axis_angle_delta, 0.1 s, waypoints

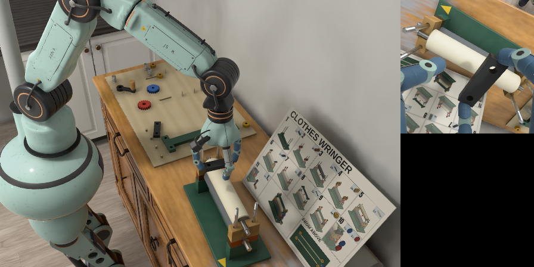R 340 -409 261, -2 -13 -99, 14 98 -13, 74, tips 0 -37 145, 44 21 146, -45 21 146. Base. Camera -50 -1070 1061, 33 67 -67, 90 -44 1

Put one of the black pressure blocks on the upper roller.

position: 0.5 -3.6 0.3; rotation: -0.16 -0.07 -0.98 3.0; gripper: 6.0; thumb: 0.0 0.0 0.0; index: -1.2 -0.2 -0.1; middle: 1.3 -0.3 -0.1
base: 0.0 0.0 0.0
